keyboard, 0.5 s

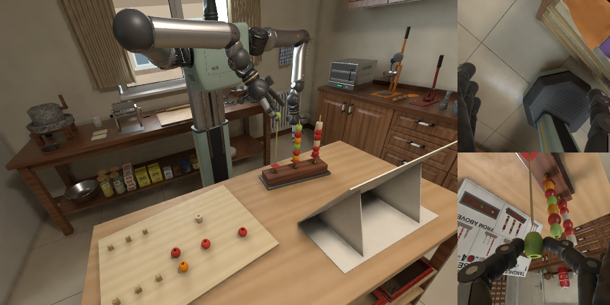R 148 282 738, 53 84 -14, 26 0 97, 19, tips 0 -19 145, 23 93 137, 0 18 146, -23 87 140. L 378 621 1217, 11 99 -13, -45 -7 -89, 126, tips 0 76 145, 23 -74 147, 0 -74 147, -23 -74 147. Base. Camera 1431, -5 50 87, 100 9 0

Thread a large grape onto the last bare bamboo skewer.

R> f52 x15
